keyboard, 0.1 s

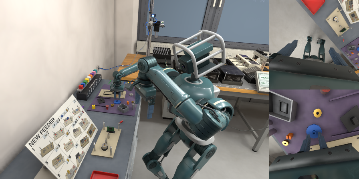R -107 771 1238, 0 100 0, -99 0 14, 26. L 61 443 633, 0 100 0, -41 0 91, 110. Base. Camera 824, 3 48 88, 100 -5 0

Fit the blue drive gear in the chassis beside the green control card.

R> f7 s1
